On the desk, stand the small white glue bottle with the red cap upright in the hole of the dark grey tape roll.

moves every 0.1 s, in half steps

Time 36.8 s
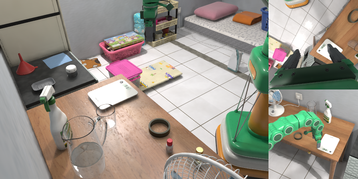C536 R516612504501600500479500402094e579519509

hold
R501502486
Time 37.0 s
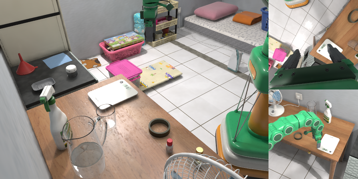C536 R516612504501600500479500402094e579519509

R502508464
R506516438
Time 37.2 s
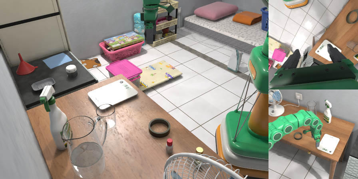C536 R516613499501600500479500402094e579520506

R507522418
R507526406
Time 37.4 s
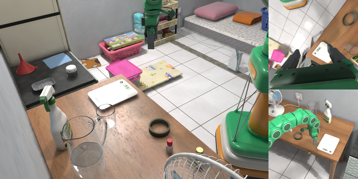C536 R517616489501600500478500402094e579521500

R508526400500500500492
R510528398
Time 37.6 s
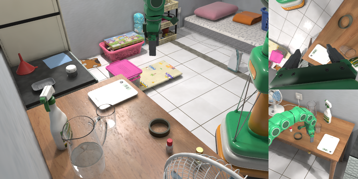C536 R518618481501600501479501402088e579523493

R510528396498500500489
R508530396
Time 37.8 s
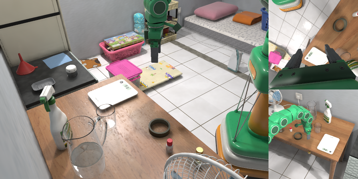C536 R519622467501600500478501402077e579526485

R508530396498500500492
R510530398
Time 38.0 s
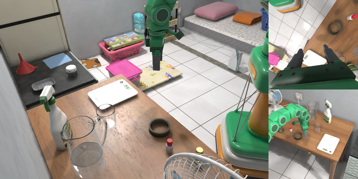C536 R520625456501600500478501402069e579529478

R510528396500500502492
R508528396
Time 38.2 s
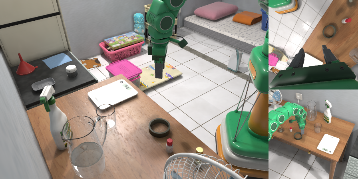C536 R521628445500600501479501402061e579532470

R506528396498500502491
R508530398
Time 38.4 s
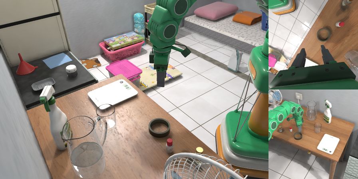C536 R522631433500600501479501402052e578536463

R510530398498500500500
R508530398
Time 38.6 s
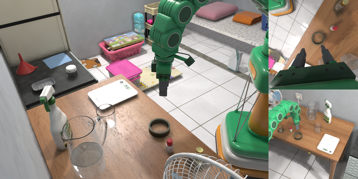C536 R523634422500600501478501402052e578541457

R508534398
R506538400
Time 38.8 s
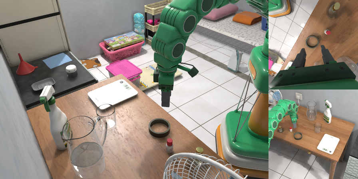C536 R524638411500600501479501402052e577547450

R505550406
R505554418
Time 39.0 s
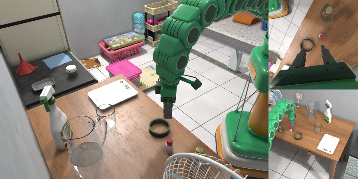C536 R525643401501600501479501402052e575554444

R504556434
R501548454
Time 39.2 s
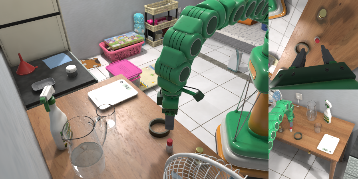C536 R526649395501600501479501402052e574562440

R500538472
R499522486
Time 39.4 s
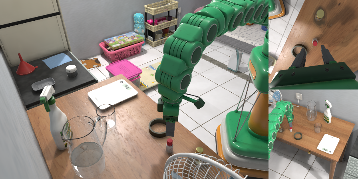C536 R526653392501600501479501402052e573566438

R498508494
hold
